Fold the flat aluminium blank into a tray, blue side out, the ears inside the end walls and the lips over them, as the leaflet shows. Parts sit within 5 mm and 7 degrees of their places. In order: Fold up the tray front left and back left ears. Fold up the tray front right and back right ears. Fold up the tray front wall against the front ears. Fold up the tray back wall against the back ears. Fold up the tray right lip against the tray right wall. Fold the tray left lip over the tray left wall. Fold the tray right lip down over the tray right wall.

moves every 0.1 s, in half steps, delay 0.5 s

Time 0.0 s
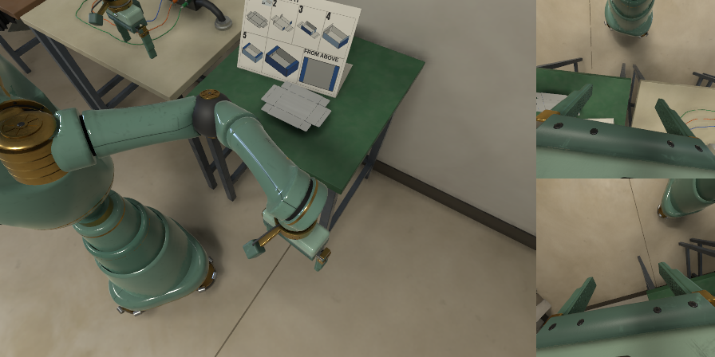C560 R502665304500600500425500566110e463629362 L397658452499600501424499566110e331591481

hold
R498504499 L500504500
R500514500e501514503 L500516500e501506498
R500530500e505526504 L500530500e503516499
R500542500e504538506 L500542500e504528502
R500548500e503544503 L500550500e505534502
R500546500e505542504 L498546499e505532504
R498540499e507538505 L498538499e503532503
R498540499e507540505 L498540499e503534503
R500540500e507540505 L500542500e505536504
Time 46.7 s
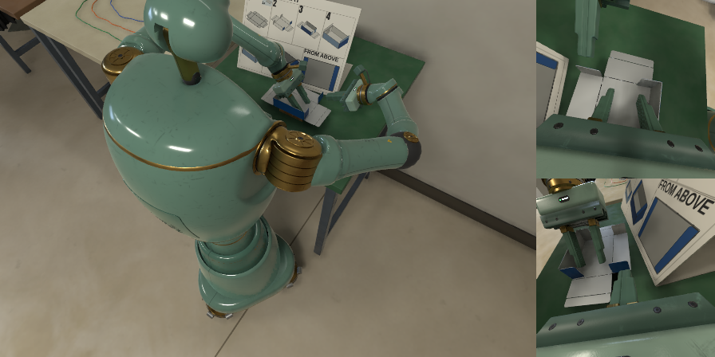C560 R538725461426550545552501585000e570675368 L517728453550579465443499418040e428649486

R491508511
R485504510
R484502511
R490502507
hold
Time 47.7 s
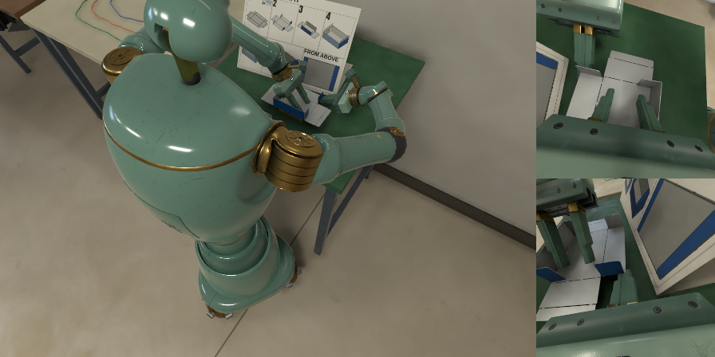C560 R533733466425550543550500587000e564680376 L517728452550579465443499418040e428649486

R497486502501496502500
R495482503501494502500
R495482503501494502500
R495480503501494502500
R495480503501494502500
R492480503501494502500
R493480500501494502500
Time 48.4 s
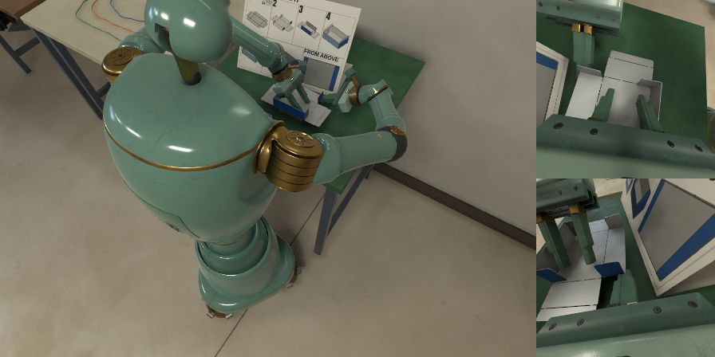C560 R533732466425551542549500587000e564679376 L517728452550579465443499418040e428649486

R491480497499494503500
R489480495499494503500
R487480495499492503500
R485480493
R485482493501494502500
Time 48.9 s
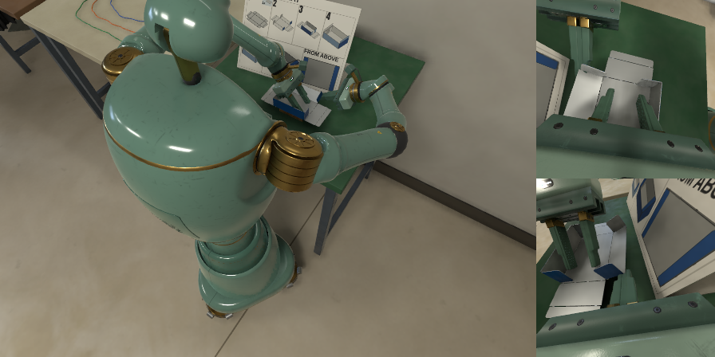C560 R532729466423551538544500590000e565677378 L517728453550579465443500418040e428648486

R484482491502494503500
R484484491501494504500
R485488493
R485490493 L498522497
R487494492
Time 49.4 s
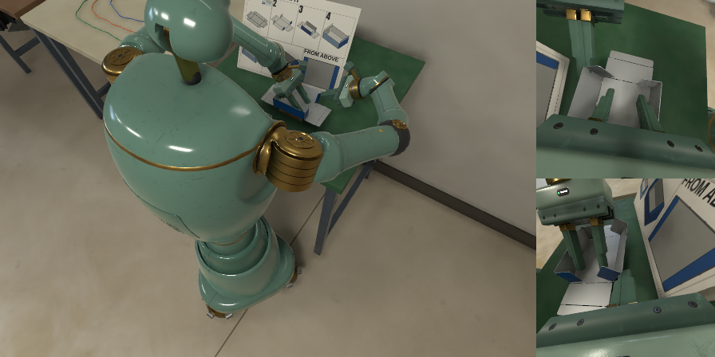C560 R531726464421551533539501592000e566676378 L517728453550579466443500418040e428648486

R488494494
R488494496
hold
hold
R491496497
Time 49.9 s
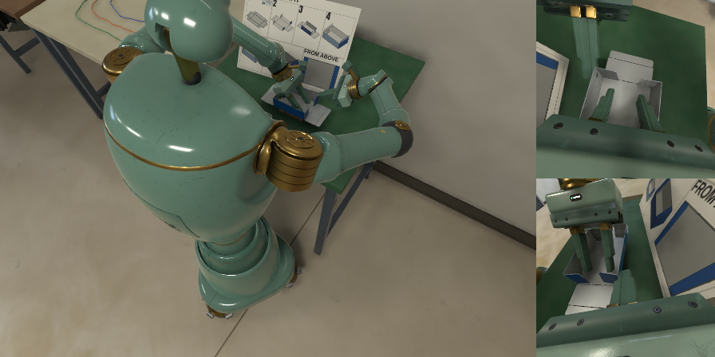C560 R528724462420551531536500593000e567675376 L517728453550579465443500418040e428649486

hold
hold
R488496496
hold
hold
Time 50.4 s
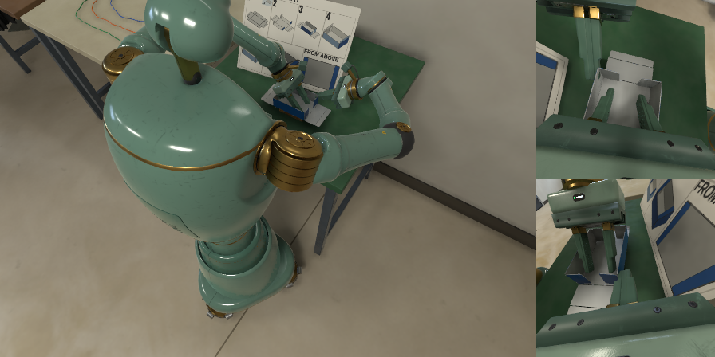C560 R528724461420551531537500593000e567675375 L517728452550579465443499418040e428649486

hold
hold
R489496495
R492496496
R498496501
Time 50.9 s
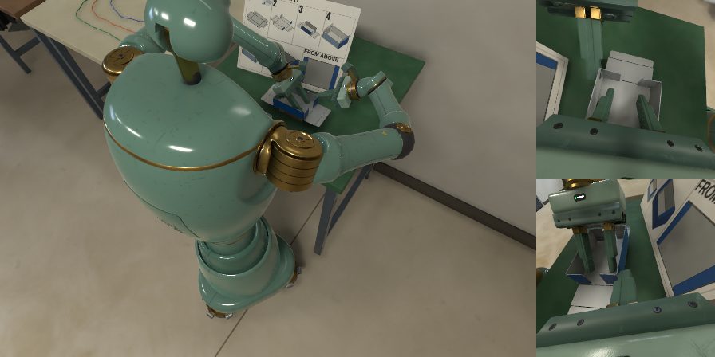C560 R528724461420551531537500593000e567675375 L517728452550579465443499418040e428649486

R506496505
R515496507
R522498504
R522500497500502500500
R521500488500504500500
R521500481500506500500e516492474
